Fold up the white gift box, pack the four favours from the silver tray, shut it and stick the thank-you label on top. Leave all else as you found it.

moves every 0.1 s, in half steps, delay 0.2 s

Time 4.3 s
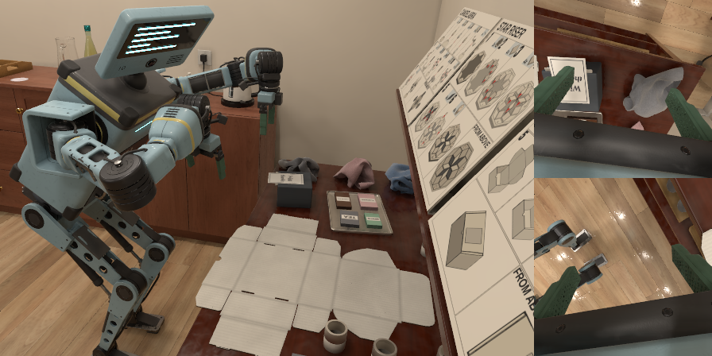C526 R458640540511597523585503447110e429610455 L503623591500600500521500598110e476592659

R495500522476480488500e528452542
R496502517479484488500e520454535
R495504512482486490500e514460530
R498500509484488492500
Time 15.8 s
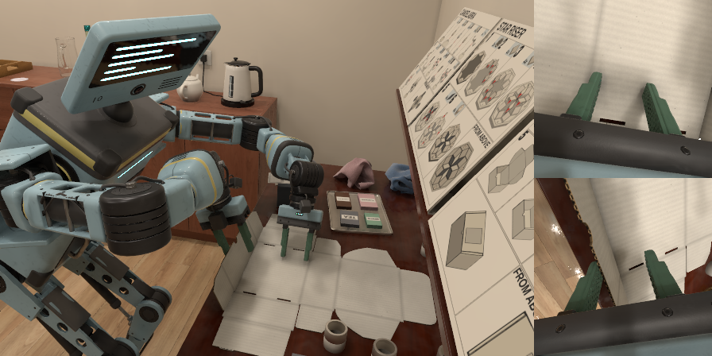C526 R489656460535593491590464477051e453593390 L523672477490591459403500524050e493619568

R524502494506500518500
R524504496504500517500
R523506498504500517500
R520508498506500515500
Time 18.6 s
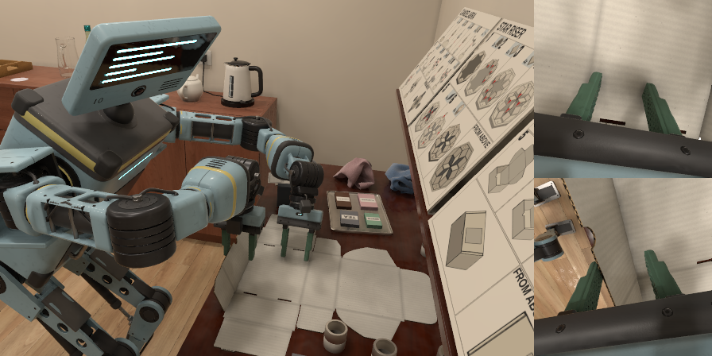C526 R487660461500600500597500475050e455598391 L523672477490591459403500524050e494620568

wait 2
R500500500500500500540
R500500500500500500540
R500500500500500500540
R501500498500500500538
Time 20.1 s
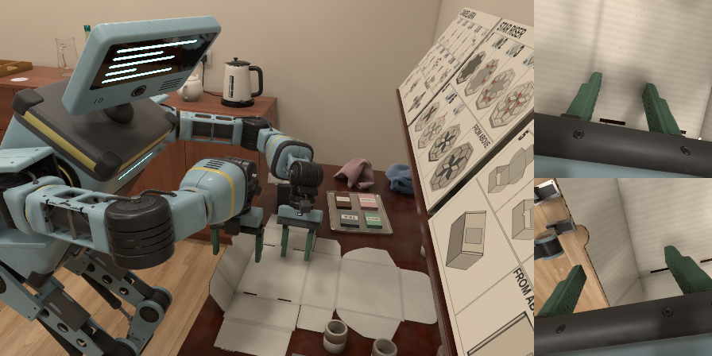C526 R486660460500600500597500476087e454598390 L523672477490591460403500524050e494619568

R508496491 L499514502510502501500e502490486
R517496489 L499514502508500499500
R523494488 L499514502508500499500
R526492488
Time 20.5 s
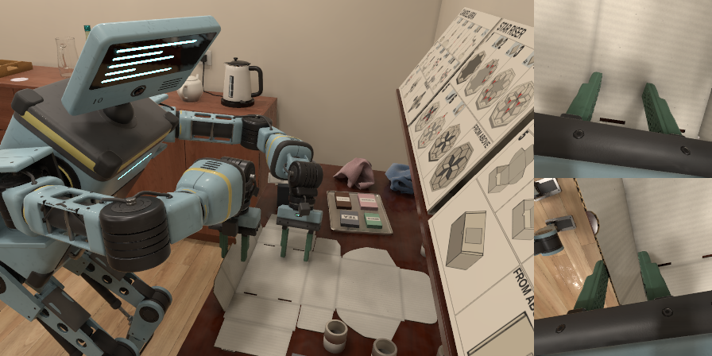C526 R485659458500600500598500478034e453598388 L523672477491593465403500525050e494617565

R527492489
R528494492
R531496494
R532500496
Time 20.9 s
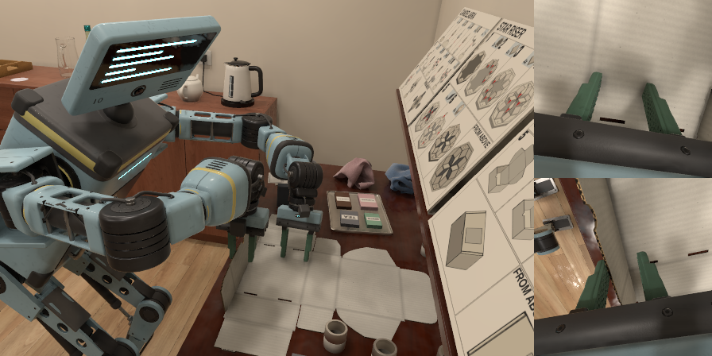C526 R490658456500600500598500478034e453598388 L523672477492594468403500524050e494616564

R532504496e507498511
R529508496
R527510496
R524514494501500498500
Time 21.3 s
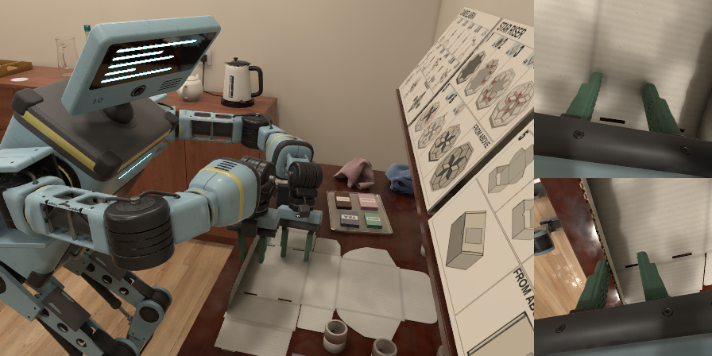C526 R496657454499600499598501478034e454598390 L523672477492594468403500524050e494616564

R522516492
R519518493
R516518493
R515520494
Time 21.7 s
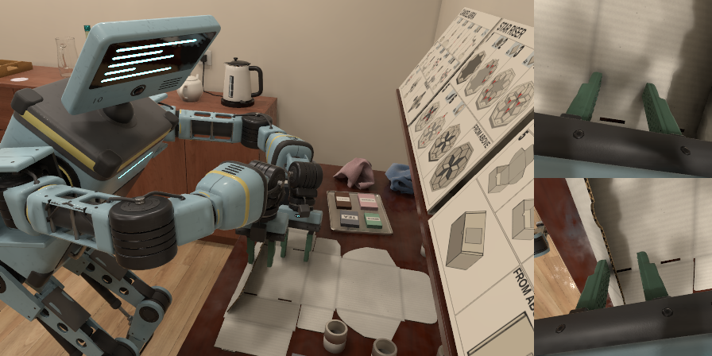C526 R501659453500600500598500478034e455600392 L523672477492594468403500524050e494616564

R512520495
R511518496
R510520498
hold
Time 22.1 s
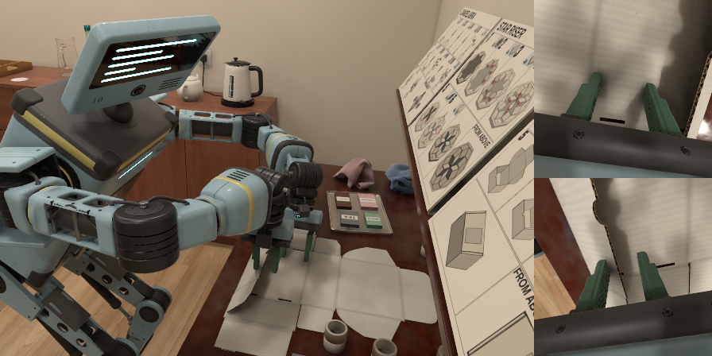C526 R504663452500600500598500478034e456602392 L523672477492594468403500524050e494616564

hold
hold
hold
R503512500
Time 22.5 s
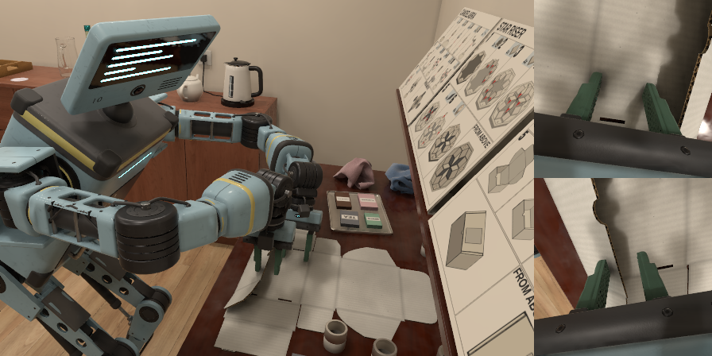C526 R505663452500600500598500478034e456602393 L523672477492594468403500524050e494616564

hold
hold
hold
hold
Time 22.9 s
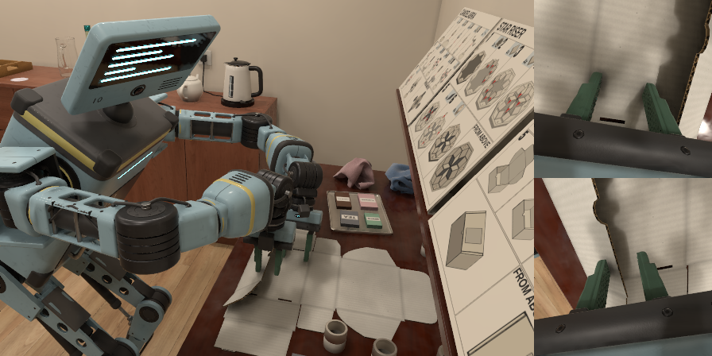C526 R505664452500600500598500478034e456603393 L523672477492594468403500524050e494616564

hold
R495502503500500500536
R486494504
R481486505498498499500
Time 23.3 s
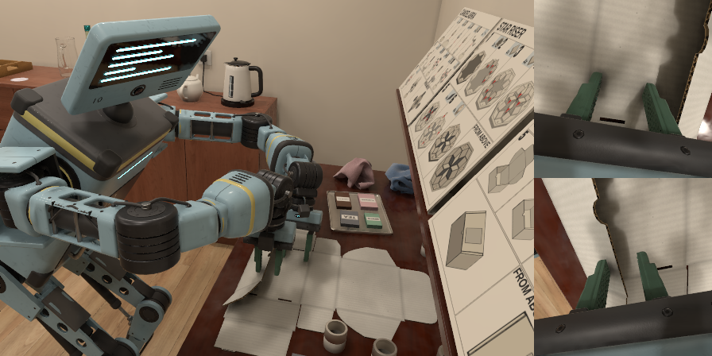C526 R505664452500600500598500478034e456603393 L523672477492594468403500524050e494616564

R476480504
R469482506e491480489
R465486507
R461494512
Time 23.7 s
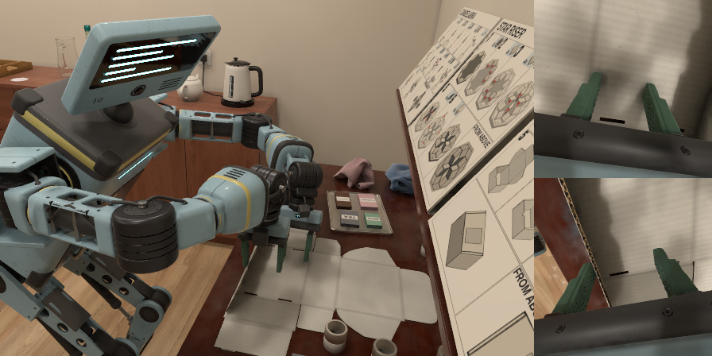C526 R501661453500600500598500479070e455601391 L523672477492594468403500524050e494616564

R460502514
R464504512
R468504510
R472504508502500501500
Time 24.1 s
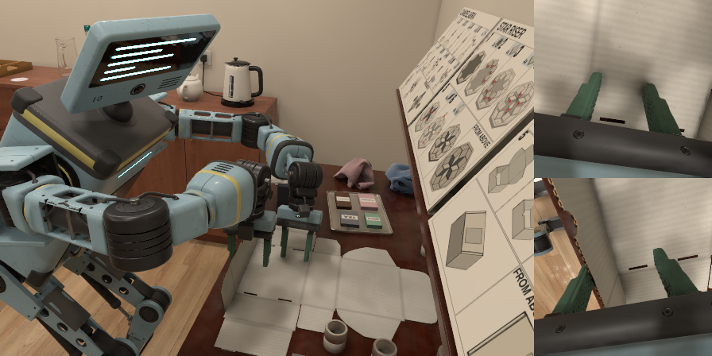C526 R493659455501600499598499479070e454599389 L523672477492594468403500524050e494616564

R475506505
R485504503
hold
hold
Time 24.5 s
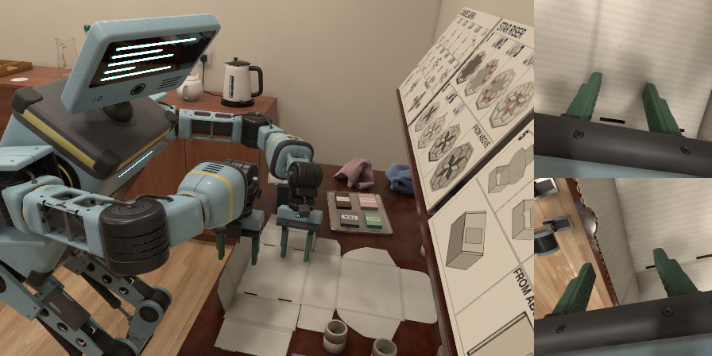C526 R487660457500600500598500479070e453599388 L523672477492594468403500524050e494616564

hold
hold
R502502501
hold
R503502500
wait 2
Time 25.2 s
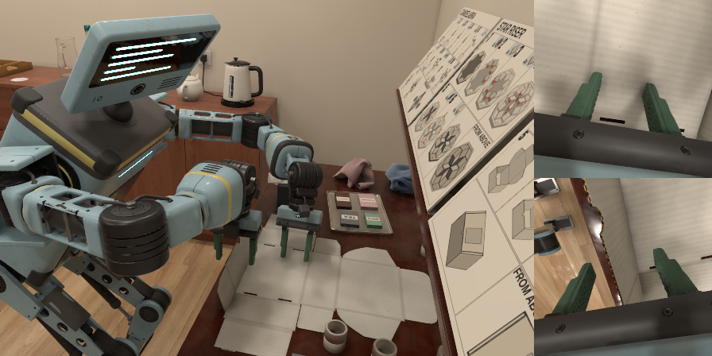C526 R486661457500600500598500479070e453599388 L523672477492594468403500524050e494616564

hold
R502500501500500497460 L498494506502500501480
R502500501498500496500 L499476510
R502502501498500493500 L504462511499498504500
L503464513498496509500
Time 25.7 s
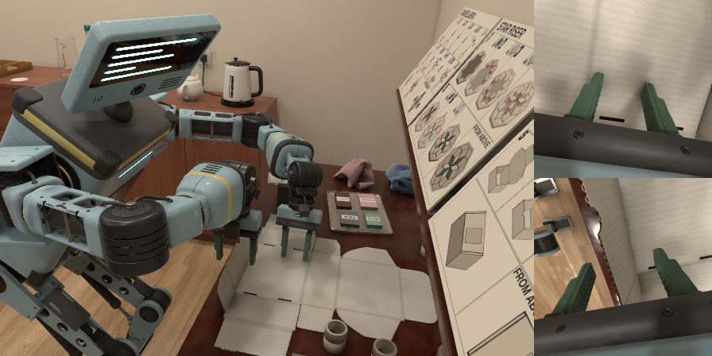C526 R486661457501600500598499479063e453599388 L523672478491595469403499524039e494615564

R500504500499500494500e498492499 L503472515498492512500
R502504501498500493500 L502480517500490516500
R500502503498500493500 L502484517499488520500
R500500503499500492500 L502482517496488520500
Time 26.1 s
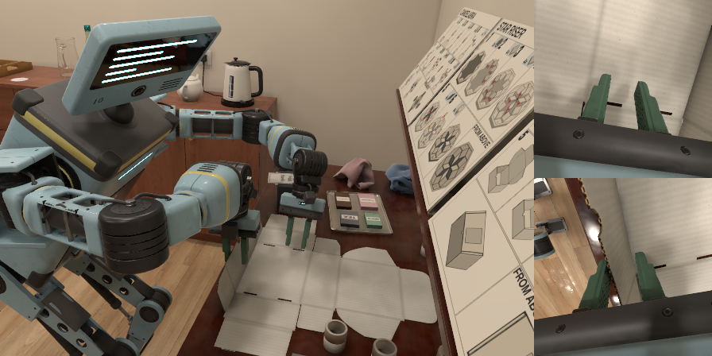C526 R486661458505600499598495479030e452598388 L523665480488594467402495521030e494613567

R500504503499500492500 L498486522496486523500
R500504503498500493500 L498484522498486524500
R502504504496500492500 L499484520498486527500
R502504504498500490500 L500486518497484529500
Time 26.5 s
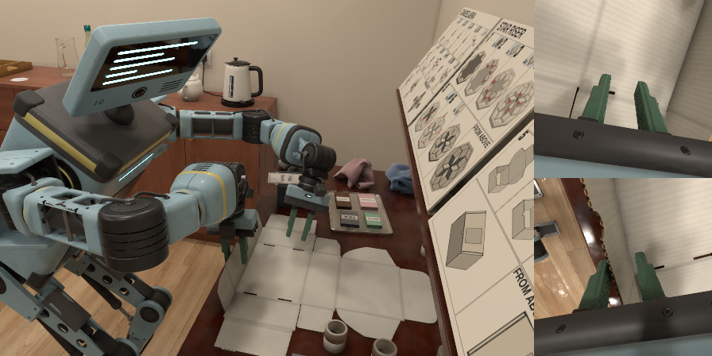C526 R486662458512599498597488479030e452598388 L523661485475590464403478511030e494614569

R502504504498500490500 L500484521497482529500
R500504503499500492500 L502482523497482529500
R501504506499500492500 L502480523497482529500e495500509
R501504508499500492500 L500482521496482530500
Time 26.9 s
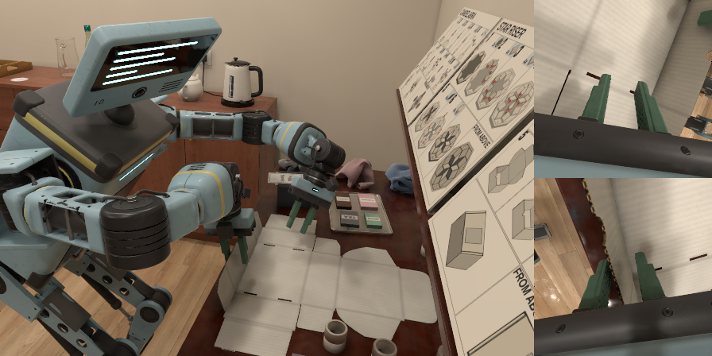C526 R487663459518598496596481479030e453597388 L523657489462582458409458500030e494616570

R503502513498500493500 L502482523497482531500
R503504513498500493500 L502486525497482531500
R504500517 L504480524496482530500
R502500520498500496500 L502480523497482531500
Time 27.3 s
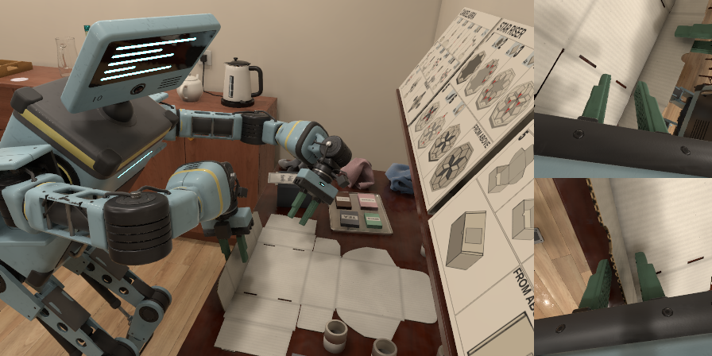C526 R487663461524597495595476480030e454596390 L524653494451571450422438490030e493617572

R503500521 L502478523497482531500
R505502519 L503480521497482529500
R503500521 L505482519497484529500
R504500524 L506482518497484529500
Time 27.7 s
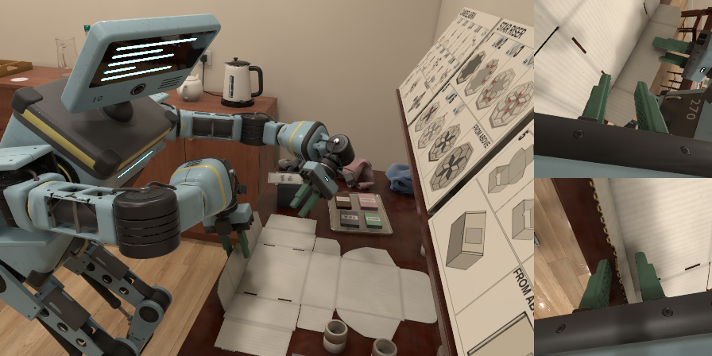C526 R488663465527596494594473480030e456596394 L524649499443557441440422482030e492619575

R505500522 L503484518497484526500
R506500521 L503486518498484524500
R503498521501500498500 L503484518496486523500
R500500521 L504484517496488523500
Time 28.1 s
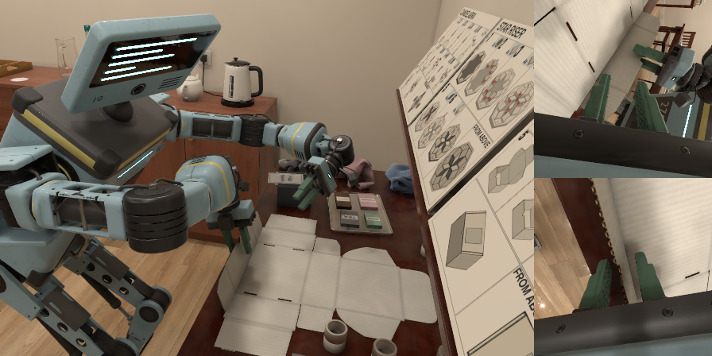C526 R489663470526596494594473480030e458597398 L525645503441544433459411477030e491621578

R502502520 L503486515498488522500
R506502518 L504486514499488520500
R506502518 L504484514497488519500
R504500517 L503486513497488519500
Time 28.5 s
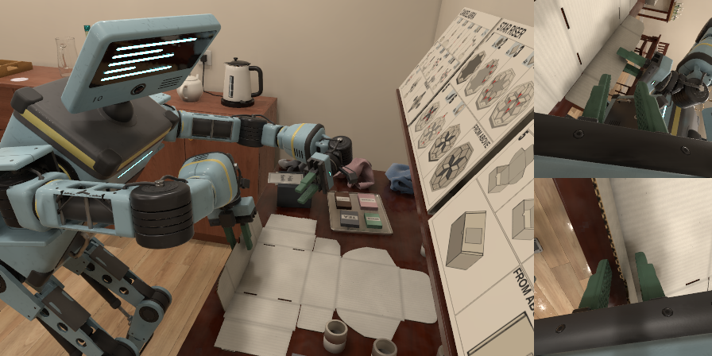C526 R489664474527596494594472480030e460597402 L526642507441533426477406476030e490623582

R504500517 L503488515499490517500
R504500514 L504492514498490514500
R502500507 L504494508499494510500
L502498501499498504500
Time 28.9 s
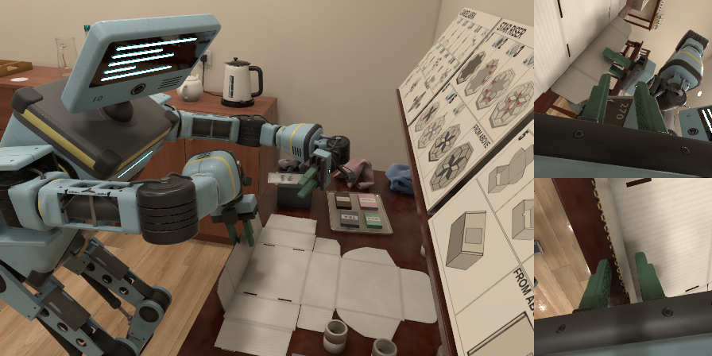C526 R490664477527596494594472480030e462598405 L526639510443525422490403476030e488624586

R500500500
hold
Le500492503
Le502482504
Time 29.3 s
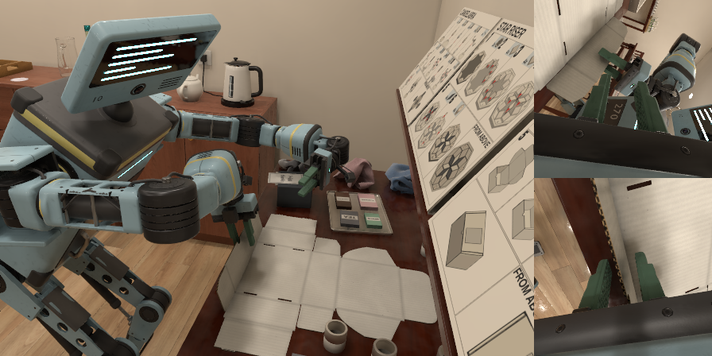C526 R491664478527596494594472480030e462598406 L527639510445522420495403476030e488625587

Le503474505
Le503470503
Le504470501
Le503468500
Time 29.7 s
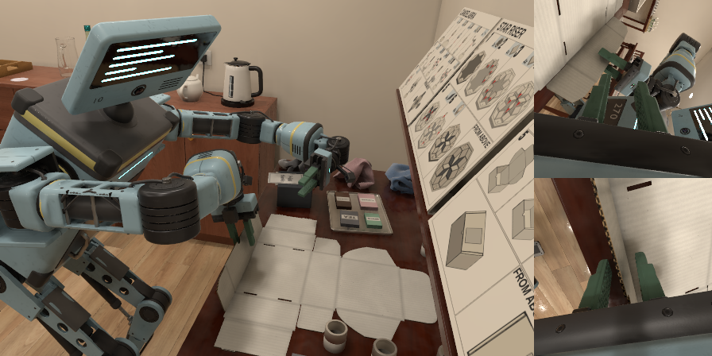C526 R491664478527596494594472480030e462598406 L527639510445522420495403476030e488622588

Le504470498
Le503468497
Le502470494
Le504470493
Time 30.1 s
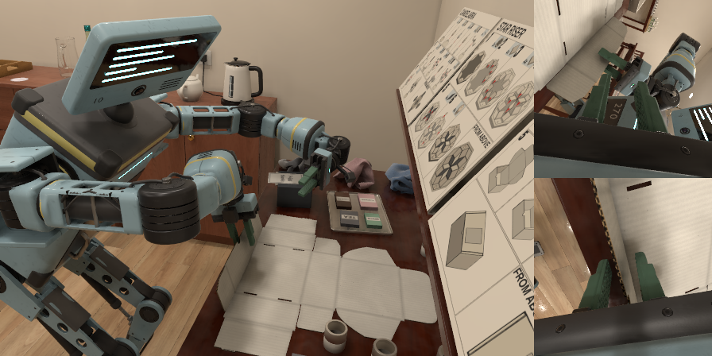C526 R491664478527596494594472480030e462598406 L527639511445522420495403476030e489615588

Le502470491
Le503472490
Le503470487
Le503472487
